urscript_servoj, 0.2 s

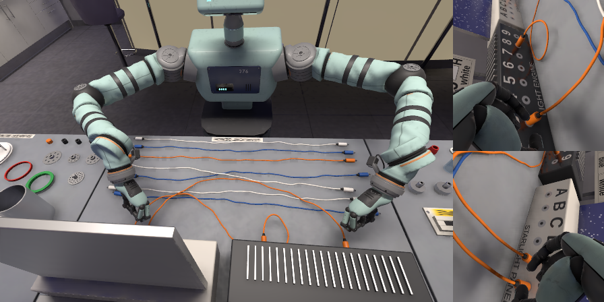R joints 77 69 -56 100 91 -70 1, 618 -246 75, 33 -35 -88, 52 84 -14, 11, tips 14 22 90, 15 56 91, 6 36 62. L joints 76 82 -62 90 119 -54 -35, 616 333 77, 33 17 -93, -44 90 1, 12, tips 14 -22 91, 14 -56 91, 5 -37 62. Torso joints 178. Base. Camera 857 60 634, -65 -10 -75, -8 99 -6
servoj([1.3417, 1.2125, -0.9692, 1.7372, 1.5840, -1.2303, 0.0161]) # right
rq_move(219) # right
set_thumb([0.014, 0.022, 0.090]) # right
set_index([0.015, 0.056, 0.091]) # right
set_middle([0.006, 0.036, 0.062]) # right
servoj([1.3314, 1.4330, -1.0832, 1.5709, 2.0813, -0.9474, -0.6166]) # left
rq_move(218) # left
set_thumb([0.014, -0.022, 0.091]) # left
set_index([0.014, -0.056, 0.091]) # left
set_middle([0.005, -0.037, 0.062]) # left
set_torso([0.178])
set_base([0.000, 0.000, 0.0000])

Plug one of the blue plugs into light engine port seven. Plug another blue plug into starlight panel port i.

servoj([1.3367, 1.2604, -0.9825, 1.8029, 1.5085, -1.2683, 0.2377]) # right
rq_move(218) # right
set_index([0.015, 0.056, 0.092]) # right
set_middle([0.006, 0.037, 0.062]) # right
servoj([1.3460, 1.4853, -1.1235, 1.6467, 1.9268, -0.8880, -0.3952]) # left
rq_move(217) # left
set_thumb([0.015, -0.022, 0.091]) # left
set_index([0.015, -0.056, 0.091]) # left
set_middle([0.005, -0.036, 0.062]) # left
